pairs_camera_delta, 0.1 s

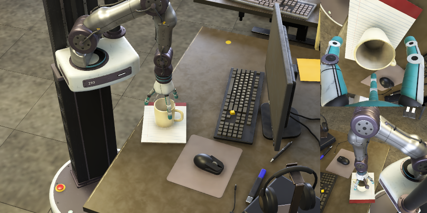R 16 -6 1894, 2 75 66, 98 13 -17, 119, tips 0 -69 123, 60 35 123, -60 34 123. Camera 1350, -2 -75 -67

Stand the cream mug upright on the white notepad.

position x=+0 y=-19 z=-16 rotation rx=-0.1 ry=+0.0 rz=+0.1 thumb thumb_x=+0 thumb_y=+0 thumb_z=+0 index index_x=+0 index_y=+0 index_z=+0 middle middle_x=+0 middle_y=+0 middle_z=+0
